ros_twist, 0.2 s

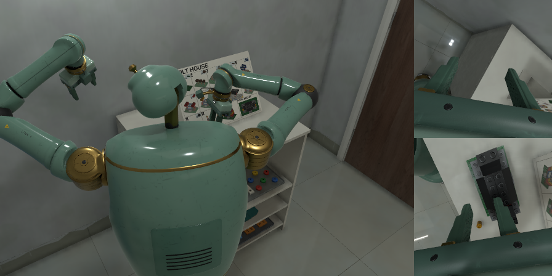R 445 -193 146, -4 18 -98, 97 25 0, 34. L 508 268 318, 43 0 -90, 61 -74 29, 73. Base. Camera -614 73 926, 77 -17 -61, -21 -98 2

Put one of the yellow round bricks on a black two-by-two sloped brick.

right_twist: {linear: {x: -0.031, y: -0.217, z: -0.057}, angular: {x: -0.27, y: -0.07, z: -0.40}}
right_gripper: {position: 0.033}
left_twist: {linear: {x: 0.000, y: 0.000, z: 0.000}, angular: {x: 0.00, y: 0.00, z: 0.00}}
left_gripper: {position: 0.073}
cmd_vel: {linear: {x: 0.000, y: 0.000}, angular: {z: 0.00}}
